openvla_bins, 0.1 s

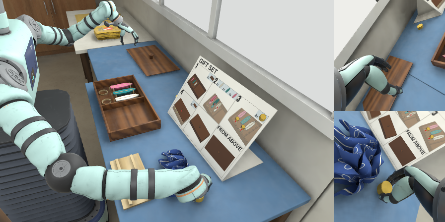R 102 265 727, -2 78 62, 68 -45 59, 30, tips 13 16 104, 18 60 105, 3 58 106. L -212 -380 1277, -2 79 62, -100 1 -5, 56, tips 13 -5 105, 18 -74 105, 3 -74 105. Base. Camera 677, 2 -79 -62

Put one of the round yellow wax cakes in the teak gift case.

128 120 122 128 128 128 48 128 128 128 128 128 128 128 128 128 128 128 128 128 128 128 178 128 128 128 128 128 128 128 128 128 128 128 128
